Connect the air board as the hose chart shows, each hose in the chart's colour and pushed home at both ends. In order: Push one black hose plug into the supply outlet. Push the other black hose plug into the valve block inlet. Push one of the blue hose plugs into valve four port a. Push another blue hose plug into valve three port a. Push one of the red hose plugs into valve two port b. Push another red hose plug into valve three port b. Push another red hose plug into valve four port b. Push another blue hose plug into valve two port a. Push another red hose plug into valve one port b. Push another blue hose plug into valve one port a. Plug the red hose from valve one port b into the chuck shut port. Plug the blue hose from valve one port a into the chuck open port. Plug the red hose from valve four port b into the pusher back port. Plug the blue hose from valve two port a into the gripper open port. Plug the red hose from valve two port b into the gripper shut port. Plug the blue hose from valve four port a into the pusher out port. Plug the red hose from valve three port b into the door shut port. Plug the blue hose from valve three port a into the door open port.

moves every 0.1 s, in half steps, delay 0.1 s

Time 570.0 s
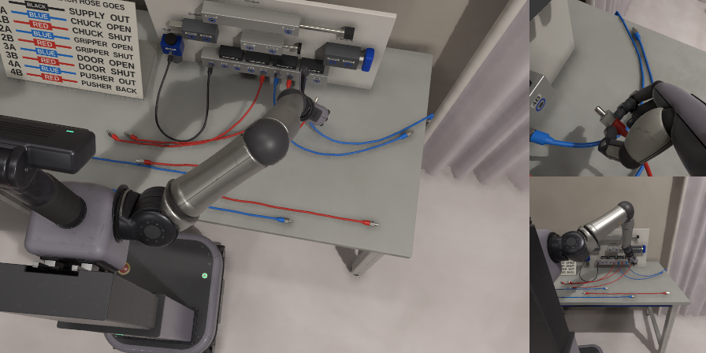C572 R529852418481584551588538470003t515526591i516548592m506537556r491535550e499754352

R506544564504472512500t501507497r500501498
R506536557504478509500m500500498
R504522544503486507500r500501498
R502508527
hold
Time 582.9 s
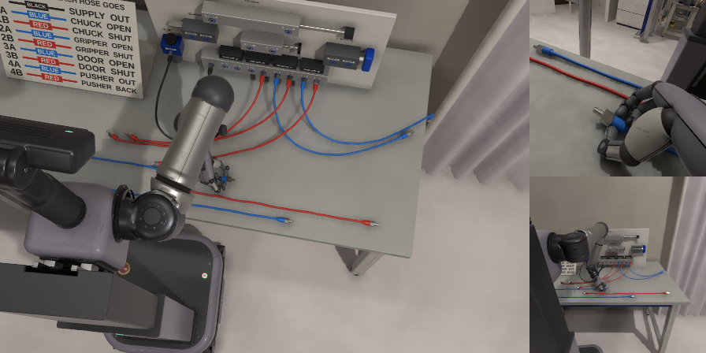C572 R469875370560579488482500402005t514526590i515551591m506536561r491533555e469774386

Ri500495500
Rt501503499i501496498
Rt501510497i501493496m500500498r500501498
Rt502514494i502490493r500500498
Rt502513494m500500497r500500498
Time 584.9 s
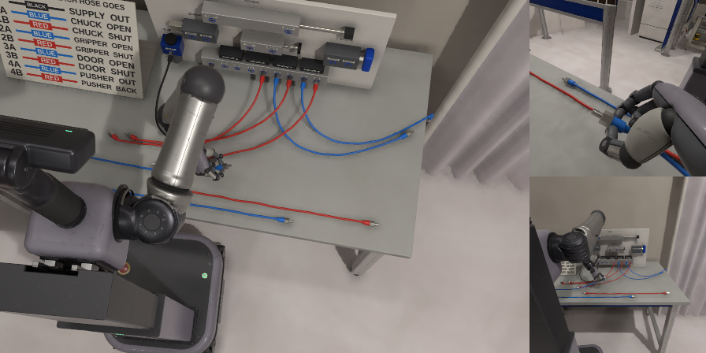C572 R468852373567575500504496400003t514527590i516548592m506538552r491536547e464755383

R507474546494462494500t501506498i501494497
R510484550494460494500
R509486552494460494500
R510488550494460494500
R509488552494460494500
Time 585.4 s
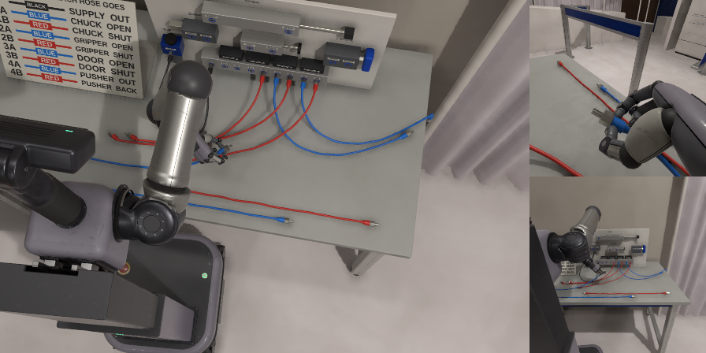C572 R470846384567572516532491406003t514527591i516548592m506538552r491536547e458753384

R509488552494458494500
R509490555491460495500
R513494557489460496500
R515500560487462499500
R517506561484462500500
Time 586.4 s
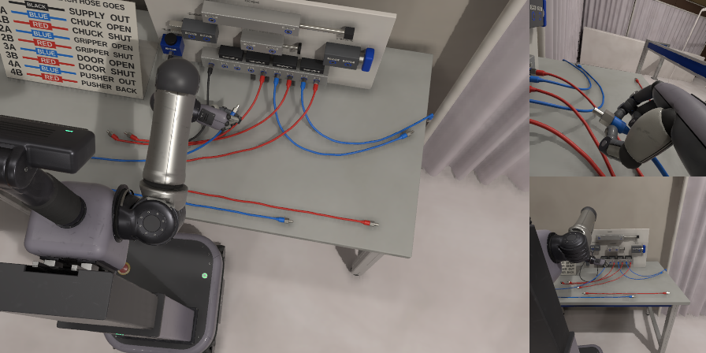C572 R476847411553577536577474442003t514527590i515548592m506538552r491536547e453755386

R519514565478466501500t501511495i502490494
R522518564478466501500t501512495i502489494
R525524564475468499500t502513494i502488493
R525530564473470498500
R524530565472472497500
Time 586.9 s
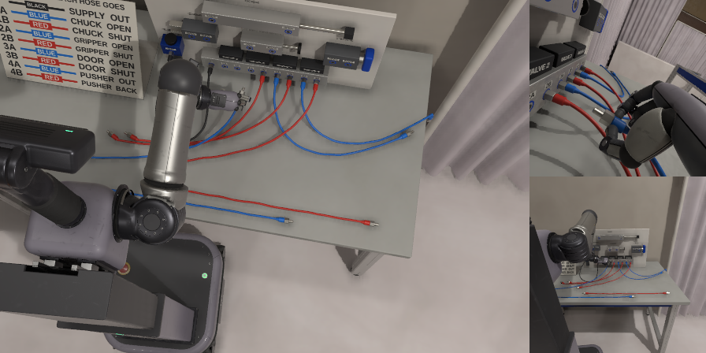C572 R481852425544583533589466469002t514528590i516548592m506538552r491536547e454760388

R518526560478478498500
R511518551
R507508535496494500500
R503502518
Rt502511495i502489494
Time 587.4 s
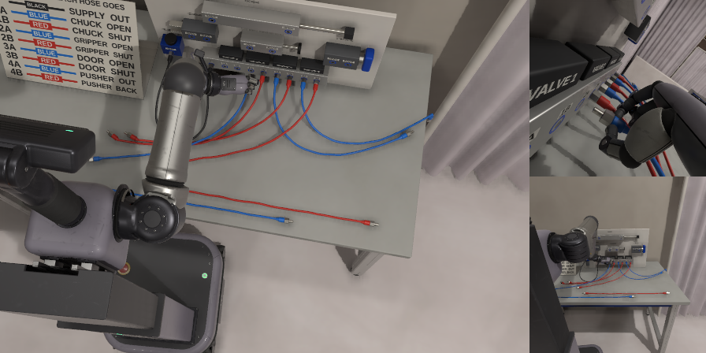C572 R485857437541587528591462484002t515528590i516548592m506538552r491536547e455766389

R497498501t501507497i501493496
Rt500506498i501494497
hold
R499500502
R500504507
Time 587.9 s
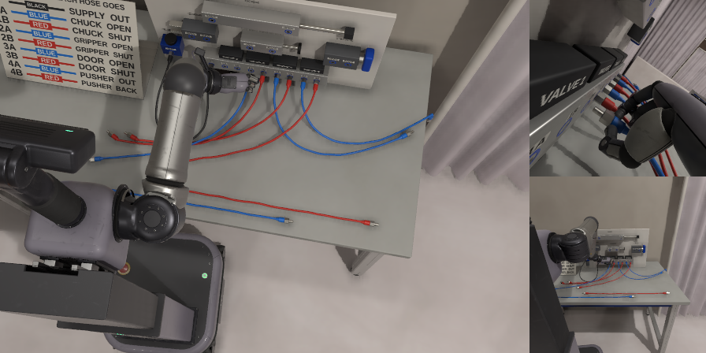C572 R485858437541587528591462485003t515527591i515548592m506538552r491536547e455766389

R501506510
R501504510
R500500507
R500498507
hold
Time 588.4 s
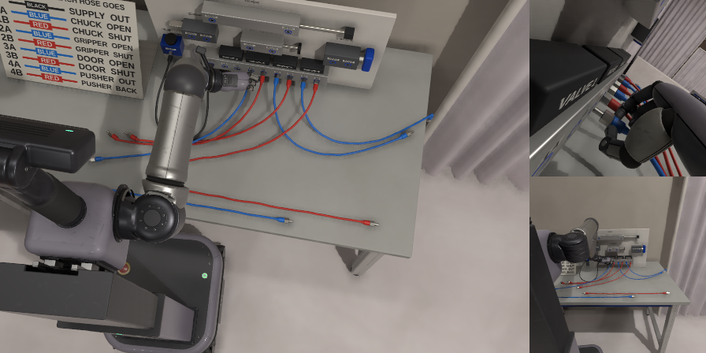C572 R485859439541587528591462485003t514527591i515548592m506538552r491536547e455768390

R500496504
R498496503
R496496502
hold
R495498501t501508496i501492496
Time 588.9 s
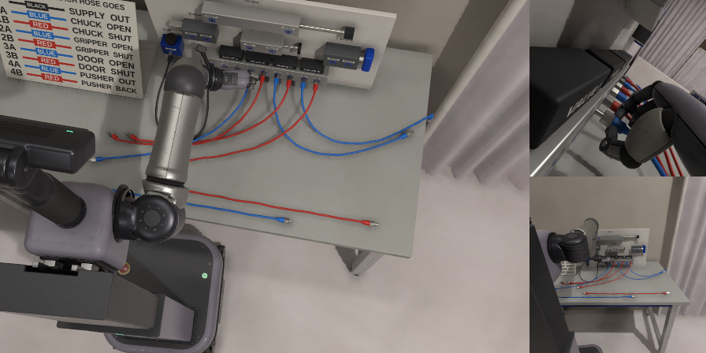C572 R485858440541587528591462485003t514527591i515548592m506538552r491536547e454769390

R496498502t502509496i502491495
R498498503t501510495i502490494
R500500504t501511495i502489494
R501500505t502512494i503488493
R500500507t502513494
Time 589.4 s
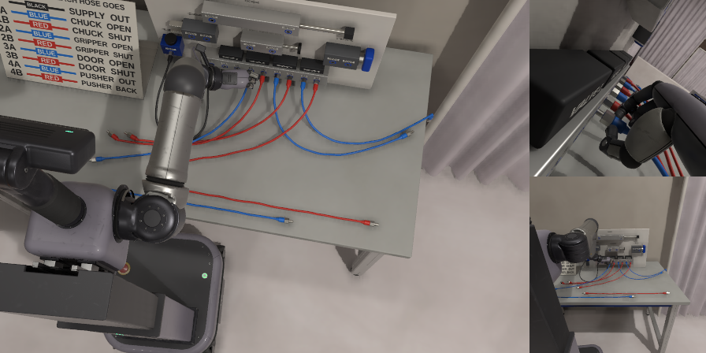C572 R485858440541587528591462484002t514528590i517548592m506538552r491536547e454769390

R498500508t502512494i502487492
R498500508
hold
hold
hold
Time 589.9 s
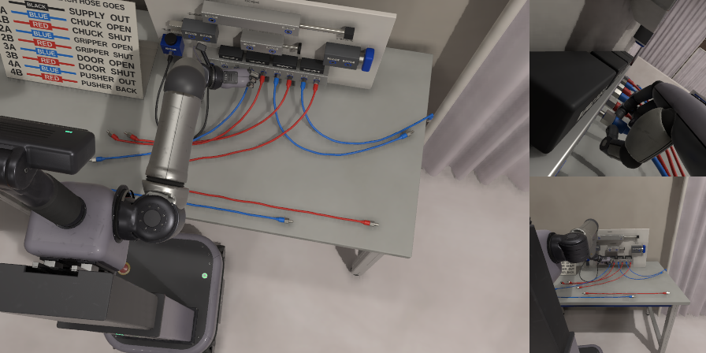C572 R485858441541587528591462484002t514528590i515548592m506538552r491536547e454770390

R499500506t502515492i503485490
R498500508t503516492i504484490
R497500510
R497500510
R497500512498500492500
R496498514498500485500
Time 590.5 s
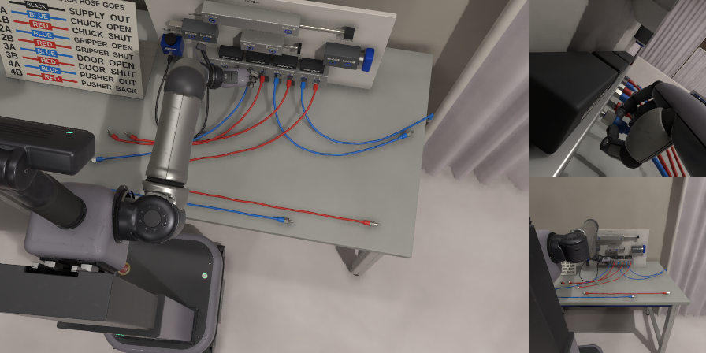C572 R485859442542586528591461484002t514528590i515548592m506538552r491536547e454771390

R498498515498500492500
R498498515502498508500
R500500516503498523500
R498500515504498525500
R496498514501500510500
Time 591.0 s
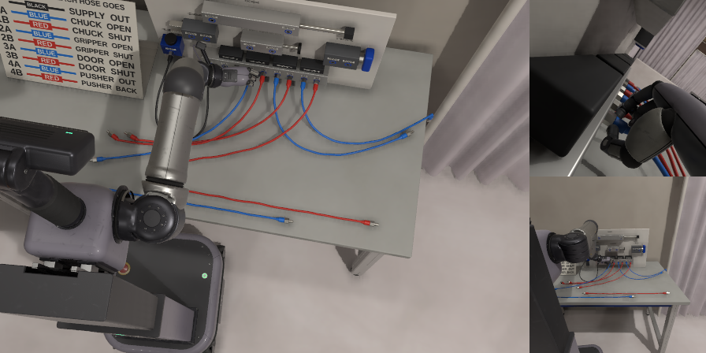C572 R486859443539588528592464484002t514529590i515548592m506538552r491536547e456770390

R496498514500500493500
R496498514498498487500
R496498514
hold
hold
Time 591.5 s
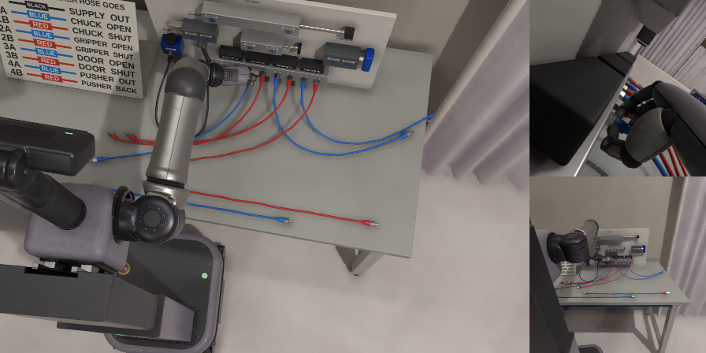C572 R486859443540587528591463484001t513529590i515548592m506538552r491536547e454771390

R498498508
R499498502t503511494i503487492
R498498499498500499500t501504499i501495498
R499498497500500500500t500499500i500501500
R497492493508498502500t500498500i500502500
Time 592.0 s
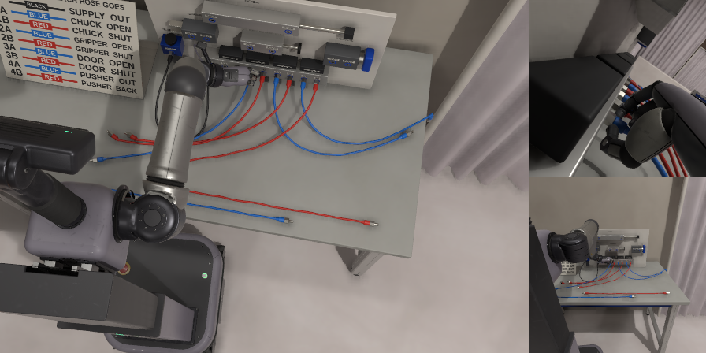C572 R485859443541587528591462484003t514528590i515549593m506538552r491536547e455770390

R496486491516496505500t500497500i500503500
R497480486523492509500t499496500i499503499
R498480480528492512500t499494501i499506499m500499504r500499504
R500486477528492512500t500497500m500499505r501498505
R500492477526494511500t501500500m500500506r501498506
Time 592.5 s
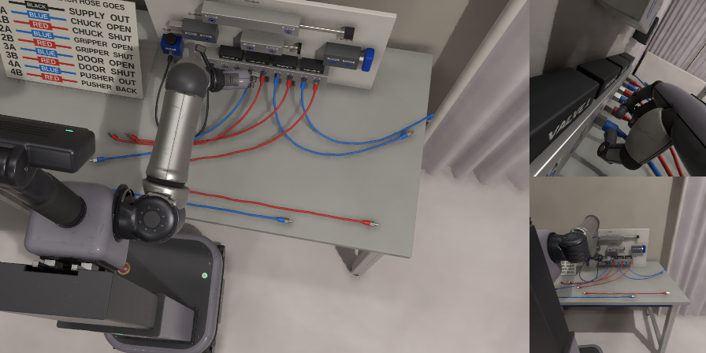C572 R485855440533583544594471484012t513521591i514556592m506537556r491535550e457763388

R499496486516496508500i500501500m500500505r500499504
R498496492m499500505r500499503
hold
hold
R498498499m500500501r500500501
hold
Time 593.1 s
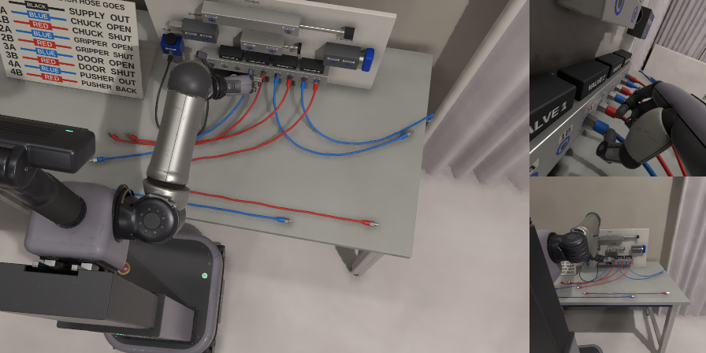C572 R485855439530581551595475483011t514523591i514557592m505537562r492533555e458761387

R498488499e495488501
R498472499e495472501
R498452499e496454500
R498440499e499444497
R498438499e502442497
R498442499e501444498
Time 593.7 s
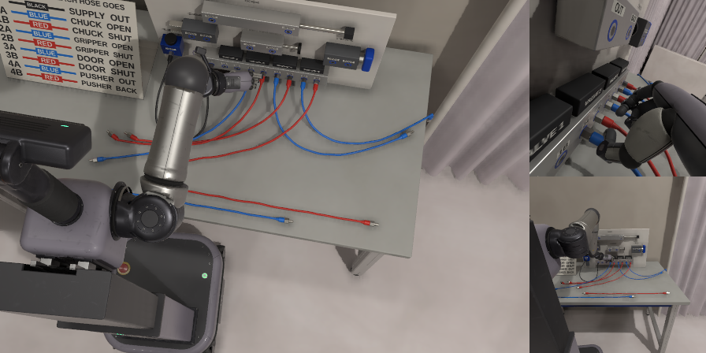C572 R485847439530581551595475483011t514523591i514557592m505536562r492534556e458752387

R498456499e499456502
R498474499e498472503
hold
hold
hold
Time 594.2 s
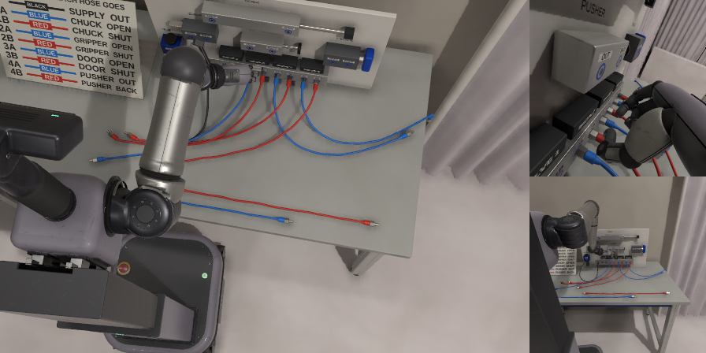C572 R485840439530581551595475483011t514523591i514557592m505536562r492534556e457746387

hold
R492500481502492504500t500499500
R488502462503484507500t500498500i500501500
R479508441506474510500
R472512430504468512500
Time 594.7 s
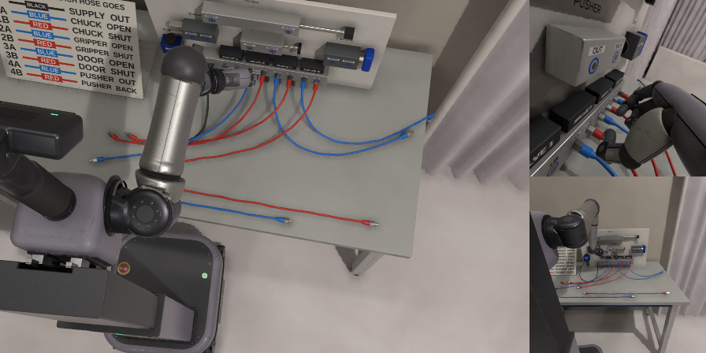C572 R483841434523581554597479491013t514522591i514557592m505537562r492534556e459743386

R462516424503464514500
R455518427502462513500
R453518430501460510500
R454520433500460507500
R455520431500458507500
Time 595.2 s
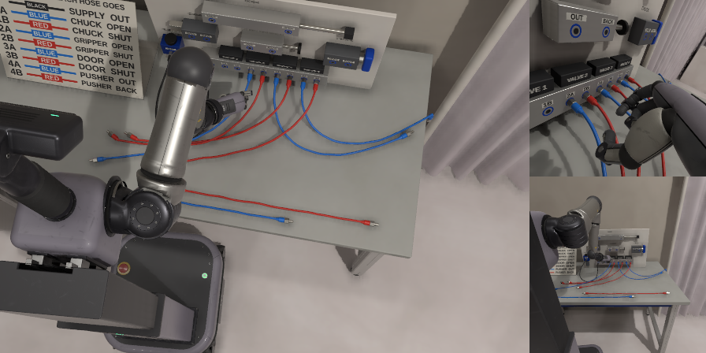C572 R473845417498581559597487522013t514521591i514558592m505537562r492534556e462742384

R457520432501458510500
R456520434501460510500
R455518436501460510500
R455520436500460507500
R454520437500458507500
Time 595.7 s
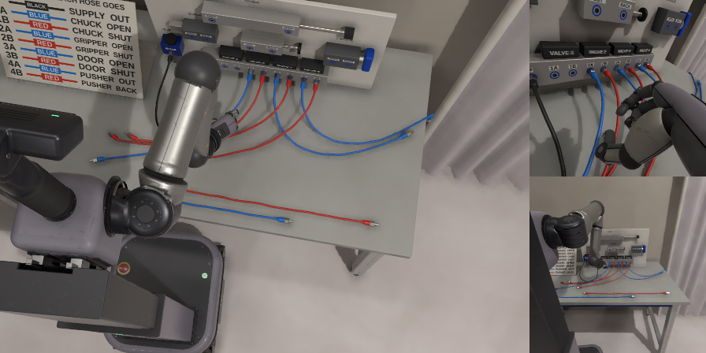C572 R463850403475580555586493550013t514521591i514558592m505537562r492534556e465748386

R457524439500458507500
R461526440499458506500
R465528442498460503500
R465528442496460502500
R465526442497460501500
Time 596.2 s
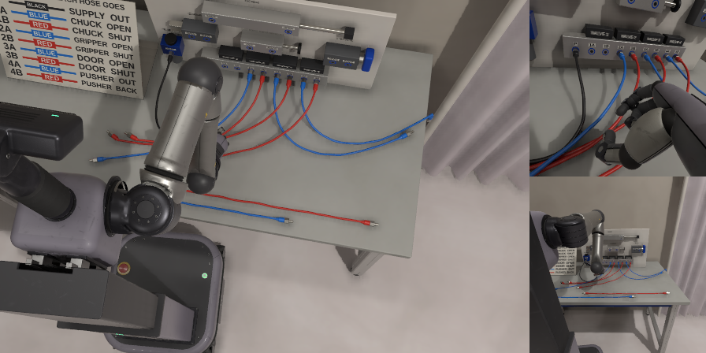C572 R455855391458579544569496572013t514521591i514558592m505537562r492534556e463760389

R465526442496458502500
R465526442496458502500
R465526442498458503500
R464528444499458502500e470562503
R462532442499460502500
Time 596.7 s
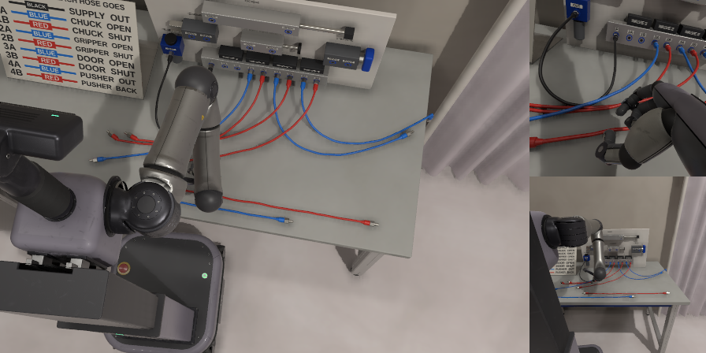C572 R447861378445579527543499590013t514521591i514558592m505537562r492534556e459773390

R456538437497460501500
R454542433497462501500
R460536439500470500500
R468528453500478500500
R481514473500488500500
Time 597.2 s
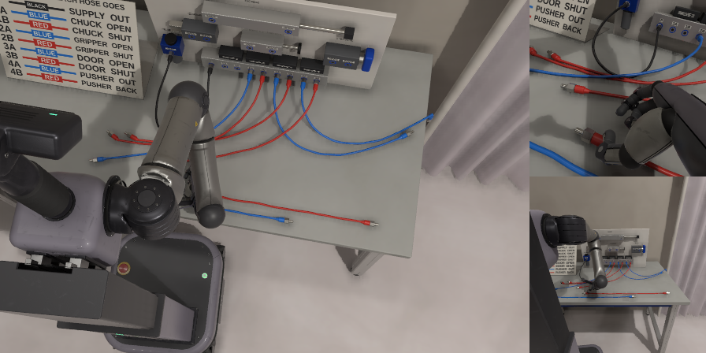C572 R438869364440579512518500598013t514521591i514558592m505537562r492534556e453787388

R491506488
hold
R498500499
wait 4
R499500502
hold
hold
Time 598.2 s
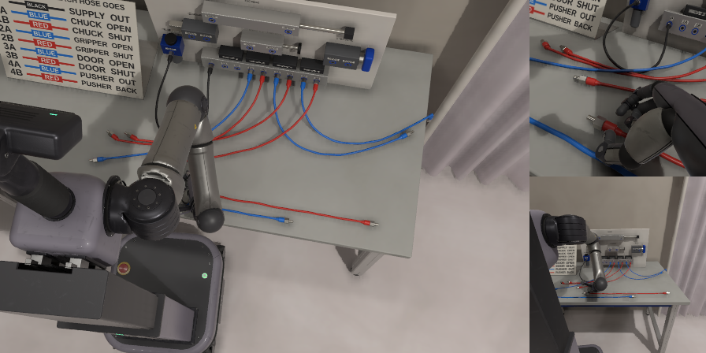C572 R437870363440579510516500599013t514521591i514558592m505537562r492534556e453789388

hold
R491508499500502500500
R484516500500504500500
R481522500
R486518501
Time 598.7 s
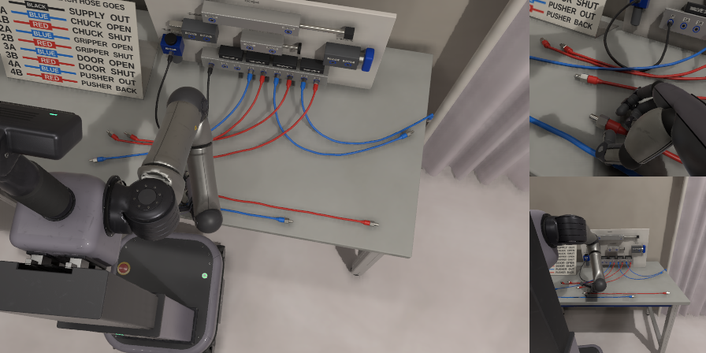C572 R435873363440579511518500598013t514521591i514558592m505537562r492534556e453790387

R491514499500502500500
R496510500
hold
hold
Rt500505500i500495500
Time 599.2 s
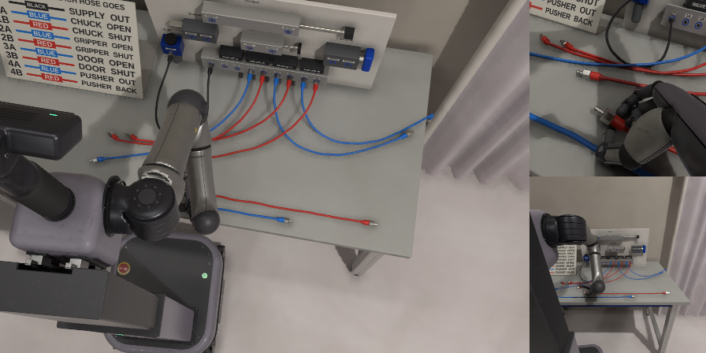C572 R435874363440579511518500598013t514521590i514558592m505537562r492534555e452791387

hold
Ri500495500
Ri501495500
Ri501495500
Rt499500500
